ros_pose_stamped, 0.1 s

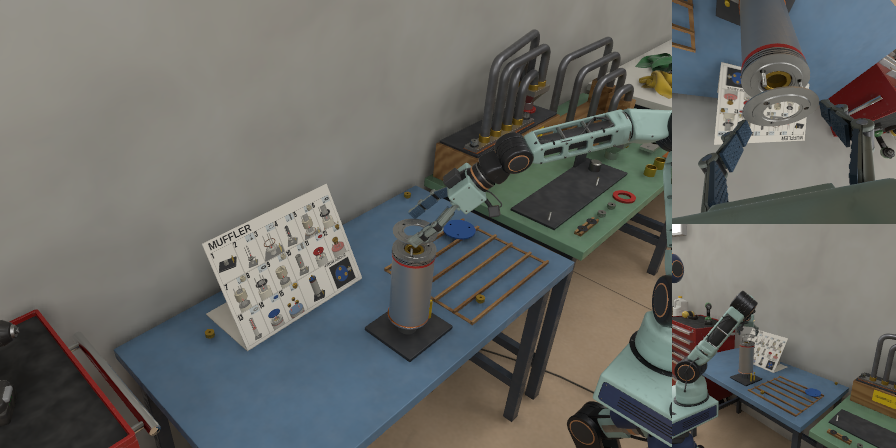R 567 236 341, 53 44 -73, -65 76 -1, 105. Base. Camera -152 1168 1144, 60 -56 -57, -69 -73 0
pose: {position: {x: 0.5672, y: 0.2363, z: 0.3409}, orientation: {x: -0.320, y: 0.872, z: 0.124, w: 0.349}}
gripper: {position: 0.1046}
base: {forward: 0.0000, left: 0.0000, turn_left: 0.000}

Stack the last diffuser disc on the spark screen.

pose: {position: {x: 0.5662, y: 0.2365, z: 0.3219}, orientation: {x: -0.320, y: 0.872, z: 0.124, w: 0.349}}
gripper: {position: 0.0996}
